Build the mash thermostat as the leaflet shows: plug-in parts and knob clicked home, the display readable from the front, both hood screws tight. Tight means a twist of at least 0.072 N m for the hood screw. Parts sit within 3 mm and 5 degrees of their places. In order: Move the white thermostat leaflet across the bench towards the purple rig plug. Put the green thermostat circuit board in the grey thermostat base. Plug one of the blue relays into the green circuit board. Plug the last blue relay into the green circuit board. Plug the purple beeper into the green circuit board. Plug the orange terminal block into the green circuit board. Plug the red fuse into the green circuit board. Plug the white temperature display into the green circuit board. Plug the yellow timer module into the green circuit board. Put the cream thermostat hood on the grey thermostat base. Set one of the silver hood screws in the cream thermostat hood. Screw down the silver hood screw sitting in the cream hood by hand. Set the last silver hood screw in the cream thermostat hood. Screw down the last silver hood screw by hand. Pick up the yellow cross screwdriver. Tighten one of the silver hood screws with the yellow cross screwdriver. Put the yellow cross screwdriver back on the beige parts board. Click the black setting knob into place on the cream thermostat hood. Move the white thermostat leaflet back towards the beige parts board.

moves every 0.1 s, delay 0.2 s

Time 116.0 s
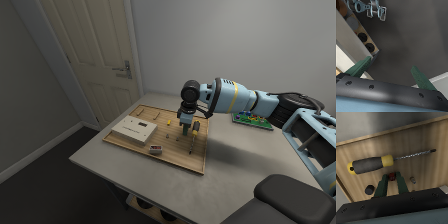C536 R520601347500600499469499405012e593549319 L395554242500600501409501458110e366533179 E475536

hold
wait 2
R500488500
R500476500e501487500
R503468501
R510467502
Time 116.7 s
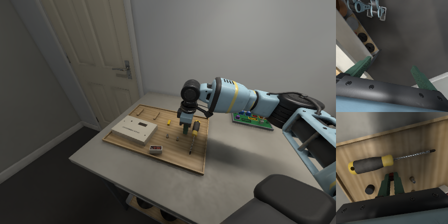C536 R520599347500600499469499405011e593548319 L395554242500600501409501458110e367533179 E475536

R527476508
R544487513500501500500
R556496517
R560499518e535499480
R561500519e532499479
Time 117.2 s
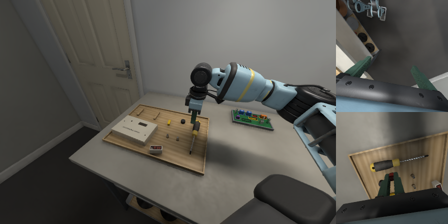C536 R534585351500600500468499405011e604543314 L395554242501600501409501458110e367533179 E475536

R562500519500501500500e531499478
R561500519
R562501519501501500500
R562499519
R562500518
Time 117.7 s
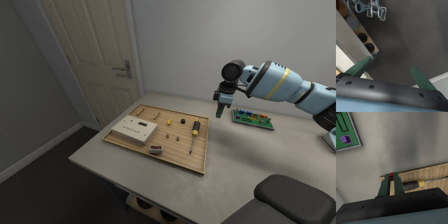C536 R563585360500600499467499406011e617542305 L395554242501600501409501458110e367533179 E475536

R562500519500501499500
R562501519
R561501519501501500500e503496498
R561500519
R559500519501501499500
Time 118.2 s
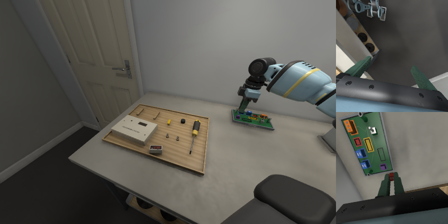C536 R600585372500600499466499406011e624542299 L395553242501600501409501458110e367533179 E475536

R552504517
R536511512
R519519507
R506521504
R501518502
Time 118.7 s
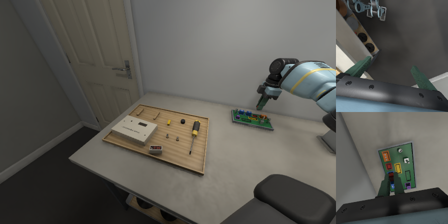C536 R625587379499600499465499406011e619542303 L395554242500600501409501458110e367533179 E475536

R499510501
R500503500500501500500
hold
hold
hold
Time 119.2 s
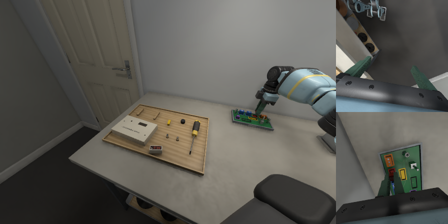C536 R627595380500600500464500407011e619545303 L395554242500600501409501458110e367533179 E475536

R499505500
R498510500500500499500
R499511500
R499509500
R500507500
R500505500
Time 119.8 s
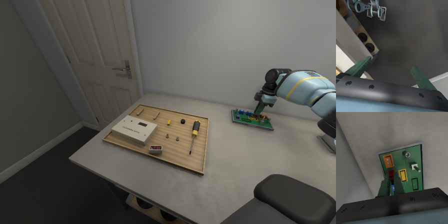C536 R626598380501600500464500407011e619546303 L395554242500600501409501458110e367533179 E475536

R500502500
R500499500
R500497500
R500495500
hold
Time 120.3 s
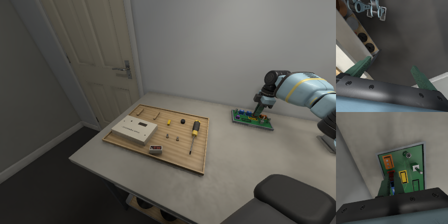C536 R626599380501600500464500407011e619546303 L395554242500600501409501458110e366533179 E475536

hold
hold
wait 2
R500502500
R500504500500500500514
R500503500500500500505
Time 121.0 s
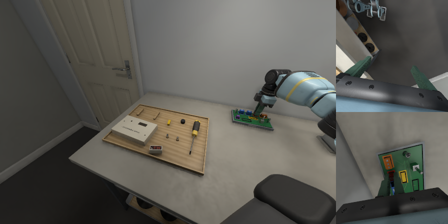C536 R626599380501600500464500407011e619546303 L395554242500600501409501458110e367533179 E475536

hold
hold
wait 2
R500487500
R498475499500500500525
R487473494499499500500
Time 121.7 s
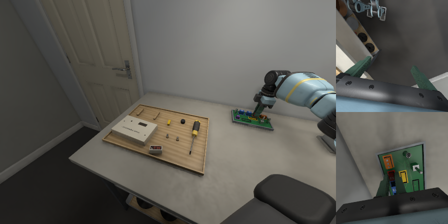C536 R626599380501600500464500407016e619546303 L395554242500600501409501458110e366533179 E475536

R474478489499498500500
R459487483500497500500e515496486
R448495478500496500500e514498486
R442500475499496501500e510500490
R438501474499496501500
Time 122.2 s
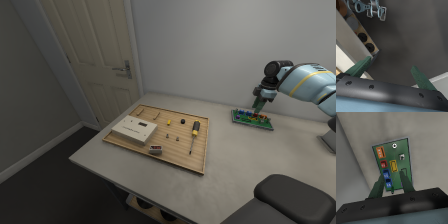C536 R613588375502600500467501406041e624543298 L395554242500600501409501458110e366533179 E475536

R437501473499496501500
R436500473499495501500
R436500473499495500500
R436500474499495500500
R436501474499495501500e482497518
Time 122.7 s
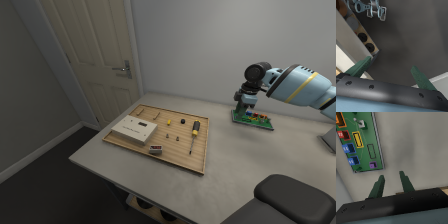C536 R581588361501600500475500403041e624544298 L395554242500600501409501458110e366533179 E475536

R436501474499495501500e480495519
R436500473500495501500
R437500473500496500500
R438499474500496501500
R438500474499495501500
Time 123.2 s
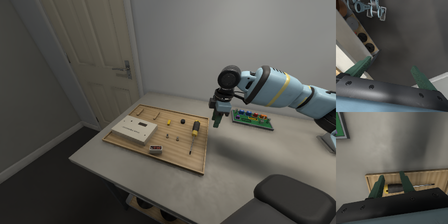C536 R547588346501600500483500401041e612543309 L395554242500600501409501458110e367533179 E475536

R438500474499495500500e455496524
R437500474500495500500
R437500474500495501500
R437501474500496501500
R442500476500496500500e444498512
